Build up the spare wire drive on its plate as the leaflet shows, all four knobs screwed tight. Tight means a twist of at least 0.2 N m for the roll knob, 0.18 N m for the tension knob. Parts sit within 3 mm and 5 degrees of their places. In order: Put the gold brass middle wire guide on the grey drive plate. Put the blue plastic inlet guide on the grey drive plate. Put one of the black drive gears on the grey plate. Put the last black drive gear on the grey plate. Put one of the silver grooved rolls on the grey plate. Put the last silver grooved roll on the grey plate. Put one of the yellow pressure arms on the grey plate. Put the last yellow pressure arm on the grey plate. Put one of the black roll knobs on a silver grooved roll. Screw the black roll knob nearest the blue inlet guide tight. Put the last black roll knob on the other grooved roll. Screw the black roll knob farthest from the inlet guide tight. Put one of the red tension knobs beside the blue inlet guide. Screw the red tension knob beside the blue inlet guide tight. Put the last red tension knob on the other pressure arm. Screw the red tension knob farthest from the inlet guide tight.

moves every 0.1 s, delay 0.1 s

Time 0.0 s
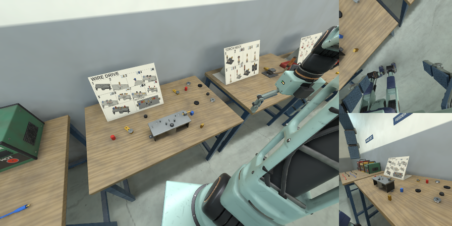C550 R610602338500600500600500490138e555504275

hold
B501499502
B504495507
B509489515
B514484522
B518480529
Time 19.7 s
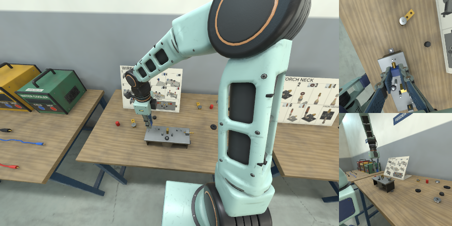C550 R472633345501600500511499599019e527512298

R497516500
R500509500
R501505500
R501505500
hold
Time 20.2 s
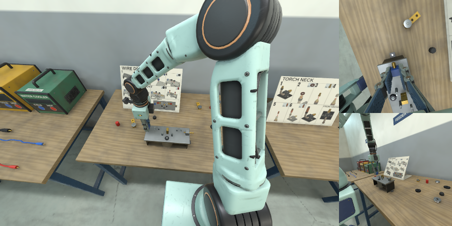C550 R470640345501600501509499600019e525515304

hold
hold
R501502500
R501504499
R501505499500499500500
R500504500
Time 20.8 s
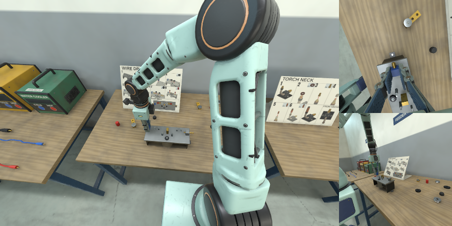C550 R470641345501600500509499600019e524516304

R499503501
R499502501
R499502500
R499502500
R500503500
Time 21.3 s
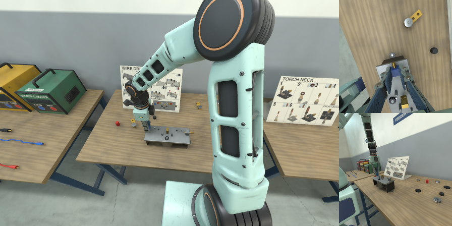C550 R470643345501600501508499600019e524517305

R500503500
R501504499
R501504499
R500504500
R500503500
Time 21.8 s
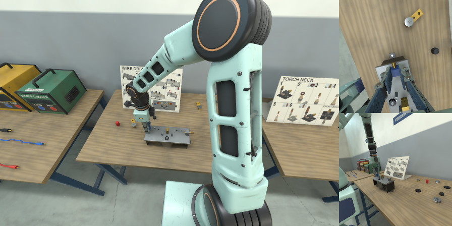C550 R470645345500600501508499600019e524517306

R500504500
R500506500
R500507500
R500509500
R501509499
R500500500
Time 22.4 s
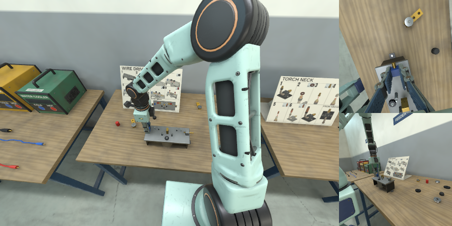C550 R470646346501600501508499600019e523518307

hold
hold
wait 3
R500499499
R500498499
hold
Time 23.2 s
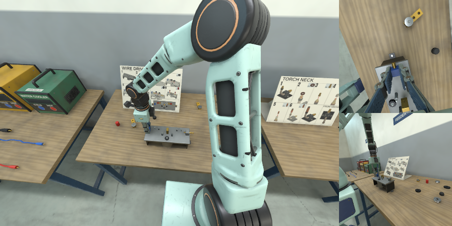C550 R470645345501600501508499600019e523517306

hold
R500500500
hold
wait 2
R500499499500500500510
hold
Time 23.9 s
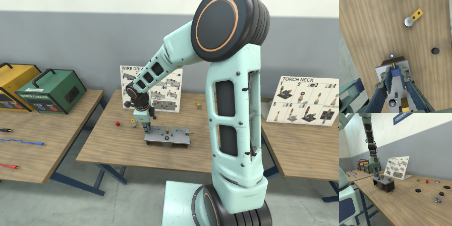C550 R470645345501600501508499600020e523518306

R500498500
hold
hold
hold
R500495500
R501486500
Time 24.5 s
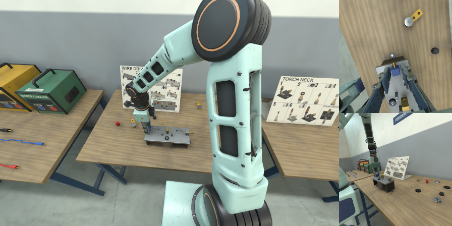C550 R470645345501600501508499600030e523517306

R508477501
R524471505
R540473509500500500528
R552484511
R557495511499500500500
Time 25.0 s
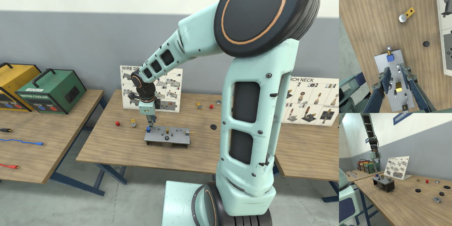C550 R480633347500600501508499600030e531511297

R560501512
R559504513
R560505513
R560504513
R558504512
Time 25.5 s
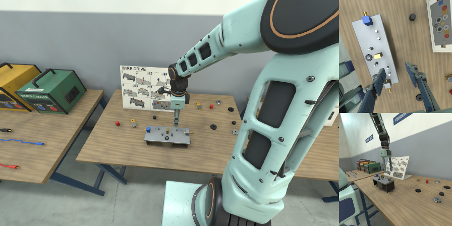C550 R513633354500600500508500600058e543508292

R560505512
R560505512
R560505513
R559507513
R557513512
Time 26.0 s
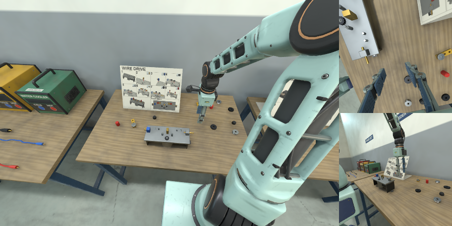C550 R546635361500600500508500600058e554510293

R552523511
R544534510
R530545507
R516547504
R505537502
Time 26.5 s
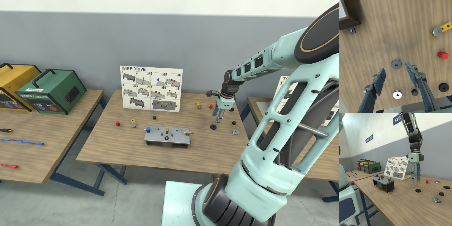C550 R572650366500600500508500600058e568521302

R500523500
R498511499
hold
hold
hold
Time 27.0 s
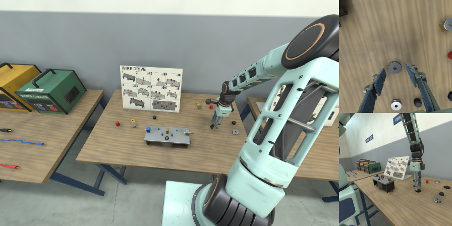C550 R573662366501600500508500600058e571526308

R501505500
R501511499
R501513498
R501512499
R501507499
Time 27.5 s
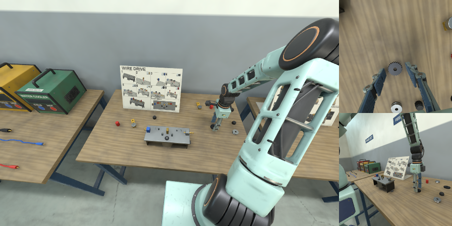C550 R573666366501600500508500600058e571528310

R500502500
hold
R500500500500500500460
R500500500500500500460
R500500500500500501460
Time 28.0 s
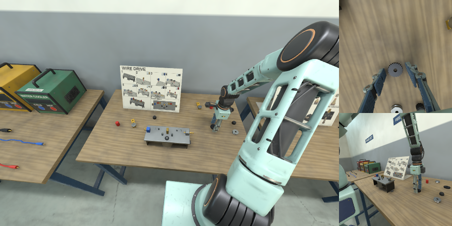C550 R574668366501600500508500600057e572529311

R500500500500500500460
R500500500500500500490
R500500500500500500490
R500500500500500500490
hold
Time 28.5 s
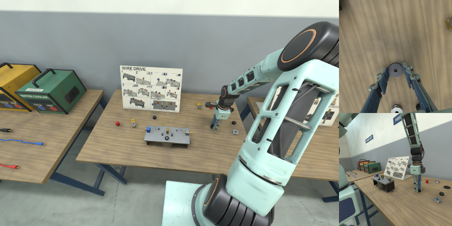C550 R574668366500600500508500600039e572529311

R500500500
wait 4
R500490500
R500478500
R498462499
R493452497
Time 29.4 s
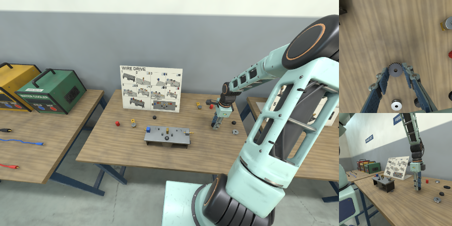C550 R573661366501600501508499600039e571526308

R483449494
R472452491
R460462487
R451474484
R445484483
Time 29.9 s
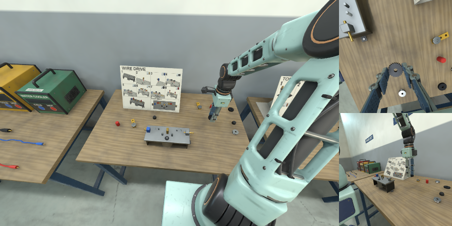C550 R559636361501600501508499600039e560512293

R444491482
R445494482
R444495481
R443495481
R444494482
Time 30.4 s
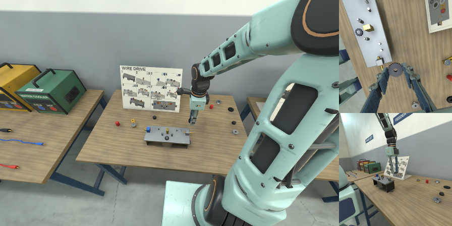C550 R528632351501600501508499600039e547506286

R444494482
R444496482
R446498483
R451501484
R466507489
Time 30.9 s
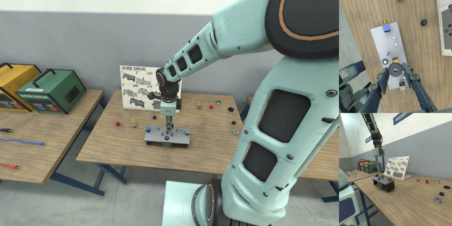C550 R497630341501600501508499600039e537505284

R481511494e498505514
R492510498
R498507500
R500505500
R500505500
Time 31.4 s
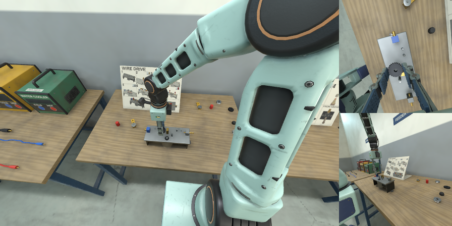C550 R489634338500600500508500600039e535507290

hold
hold
hold
R501501500
R502503501
R502505501
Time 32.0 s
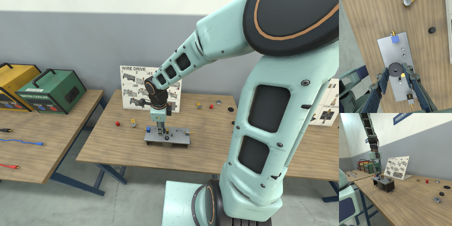C550 R490636338500600501508499600039e535508291

R501506500
R500505500
R500505500
R500506500
R500505499
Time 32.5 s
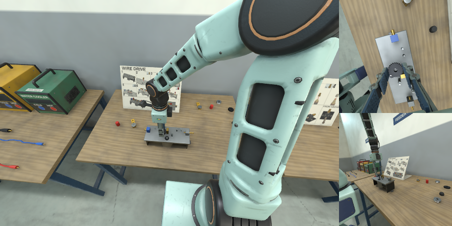C550 R490639339500600501508499600039e535509293

R500504500
R500503501
R499502501
R499502500
R500504500
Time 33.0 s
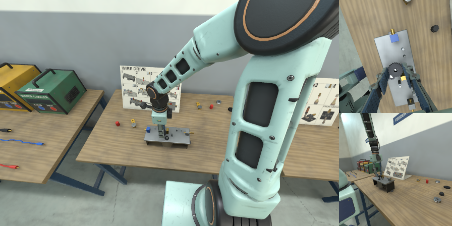C550 R490641339500600500508500600039e534509295

R500505499
R500506500
R500506500
R500505500
R500505500
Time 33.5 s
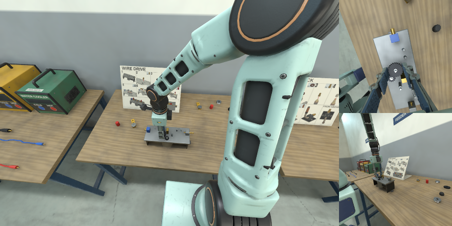C550 R490644339500600500508500600039e534510297

R501504500
R501503500
R500503500
R500503500
R500502500
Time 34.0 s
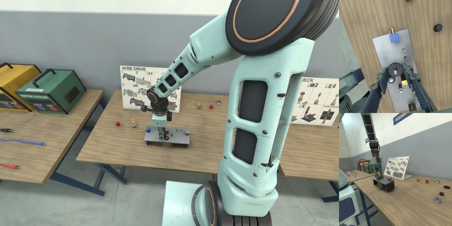C550 R490646339500600501508499600039e533511298

R500500500
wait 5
R500500500500500500510
hold
hold
hold
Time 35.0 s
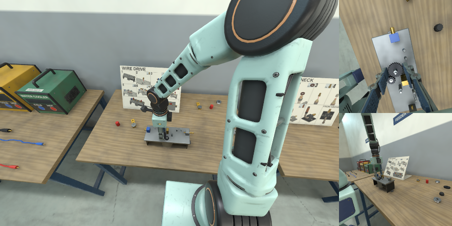C550 R490646339500600501508499600047e533512299

hold
R500499500
R501498500
R501490500
R502481501
R515474508
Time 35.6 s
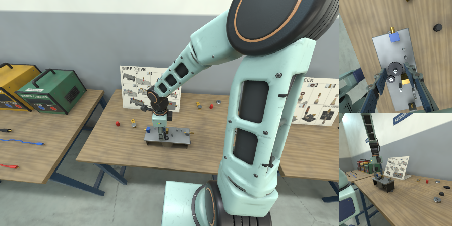C550 R490644339500600501508499600049e534511297

R531471517500500500508
R544480524
R550493527
R555501530
R555505529
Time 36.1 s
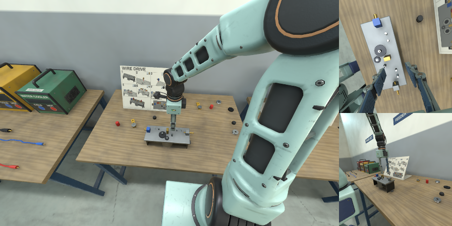C550 R508633349500600501508499600057e542507290

R555506529
R554506529
R554506529
R555506530
R554506529
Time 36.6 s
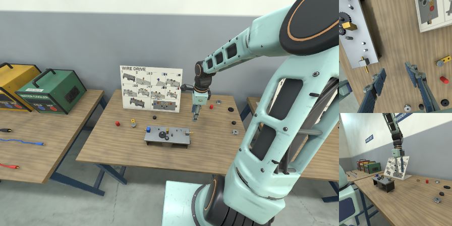C550 R539636365500600500508500600057e554513297

R554506529
R554506529
R554506529
R554506530
R556506530
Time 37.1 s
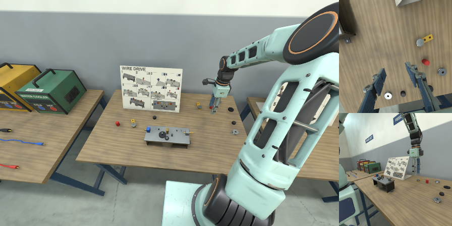C550 R569639381500600500508500600057e568523306

R554506530
R555507530
R554511529
R552516529
R545527525501501499500
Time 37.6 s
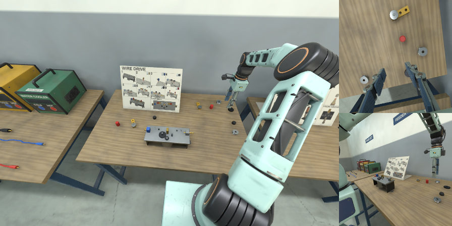C550 R599643397500600500508500600057e581543317

R534538520
R519538512
R507530506
R500517502
R499506501
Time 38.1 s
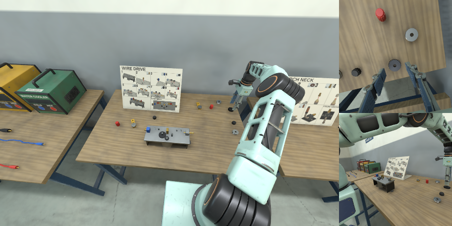C550 R615660405500600499509501600057e585566326

hold
hold
R499506499
R498512498
R498514498
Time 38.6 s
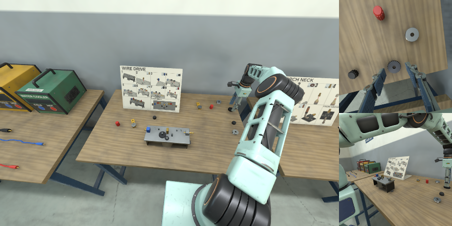C550 R615663405501600500509500600057e586566327

R499512498
R500507499
hold
hold
R500500500500500500460
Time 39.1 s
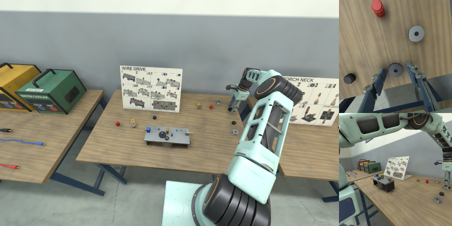C550 R615668405501600500509500600057e586568327

R500500500500500500460
R500500500500500500460
R500500501500500500460
R499500500500500500490
R499500500500500500490
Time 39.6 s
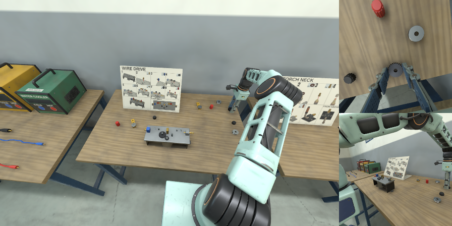C550 R615668405501600500509500600040e586568327

R500500500500500500490
hold
hold
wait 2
R500490500
R500478500
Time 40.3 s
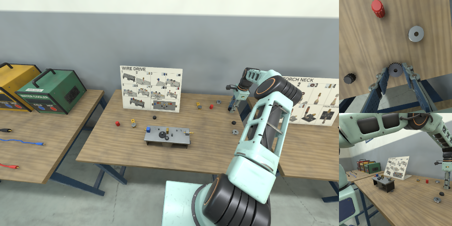C550 R614667405501600500509500600039e586568327

R497461498
R493451495
R484448490e496461483
R474453484e493455478
R463464477
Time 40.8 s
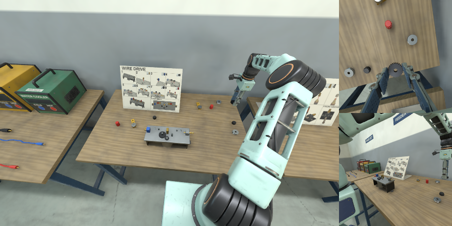C550 R609644401501600501509499600039e584553321

R454474473
R450486470
R449493469
R447496469
R448496470
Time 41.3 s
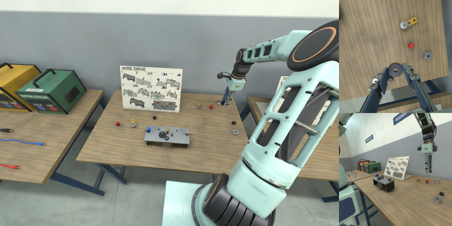C550 R584634386501600501509499600039e575528308

R448496469
R448496468
R448496469
R450496469
R449496470
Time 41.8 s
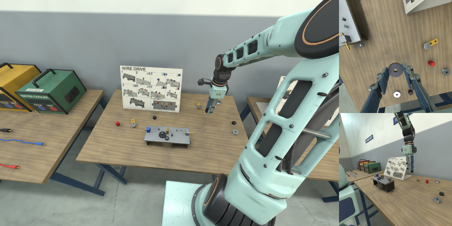C550 R555632369501600501509499600039e561514297

R449496470
R450496469
R449496469
R448496469
R449497470
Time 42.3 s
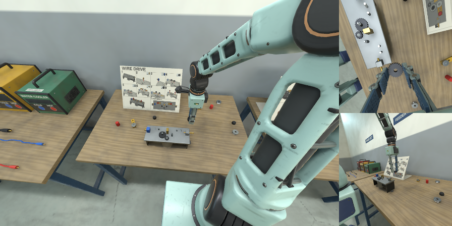C550 R527630352501600501509499600039e547506286

R450500470
R455503472
R469508481
R482511490
R492510496
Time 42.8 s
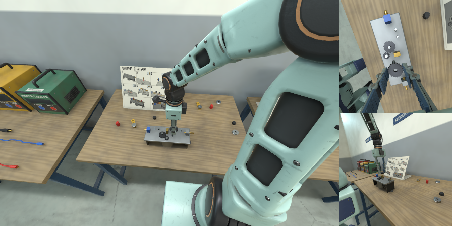C550 R504632338501600501509499600039e539504281

R498507500
R500506501
R501505500
R501503500
hold
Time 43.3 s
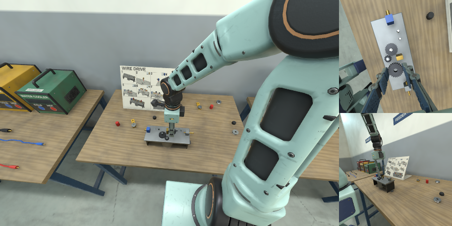C550 R503636337500600500509500600039e539505285

hold
hold
R500501500
R500503501
R500505501
R500505500
